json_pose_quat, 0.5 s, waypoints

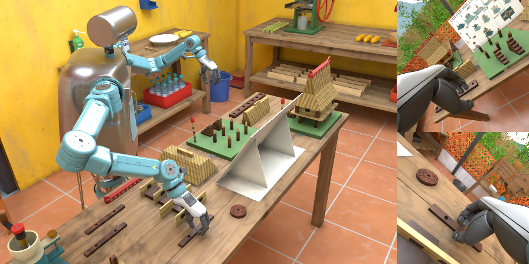R 348 -561 778, 0 0 -100, 69 -73 0, 24, tips 15 27 124, 24 67 125, 6 65 125. L 548 294 936, 0 0 -100, -79 61 0, 27, tips 16 -26 124, 24 -68 126, 6 -68 125. Base. Camera 271 -1427 1641, 10 86 -50, 99 -14 -5
{"right": {"position": [0.348, -0.561, 0.778], "rotation": [0.001, -0.930, -0.368, 0.000], "gripper": 0.024, "thumb": [0.015, 0.027, 0.124], "index": [0.024, 0.067, 0.125], "middle": [0.006, 0.065, 0.125]}, "left": {"position": [0.548, 0.294, 0.936], "rotation": [0.002, -0.439, 0.899, 0.002], "gripper": 0.027, "thumb": [0.016, -0.026, 0.124], "index": [0.024, -0.068, 0.126], "middle": [0.006, -0.068, 0.125]}, "base": [0.000, 0.000, 0.000]}

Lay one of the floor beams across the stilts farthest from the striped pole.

{"right": {"position": [0.348, -0.560, 0.771], "rotation": [0.001, -0.930, -0.368, -0.001], "gripper": 0.011, "thumb": [0.015, 0.032, 0.124], "index": [0.024, 0.059, 0.125], "middle": [0.006, 0.059, 0.125]}, "left": {"position": [0.547, 0.294, 0.936], "rotation": [0.001, -0.439, 0.899, 0.002], "middle": [0.006, -0.067, 0.125]}, "base": [0.000, 0.001, 0.000]}
